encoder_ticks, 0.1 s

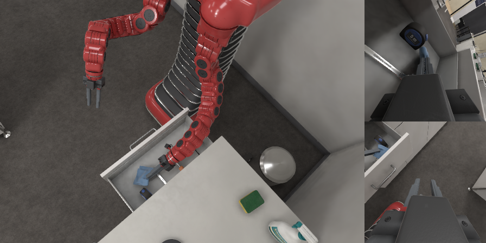R joints -23 13 30 28 71 -35 12, 639 1 277, 46 32 -83, 57 -82 0, 29. L joints 18 3 18 20 75 -14 13, 634 381 57, 87 -9 -49, 38 -52 76, 2. Torso joints 637. Camera 739 561 1395, -29 -21 -93, -75 66 9
1790,2200,2387,2370,2851,1650,2189,29,2255,2081,2252,2278,2906,1892,2201,2,637

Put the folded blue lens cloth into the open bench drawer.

1790,2200,2387,2369,2851,1650,2189,29,2249,2074,2268,2283,2916,1900,2239,0,638
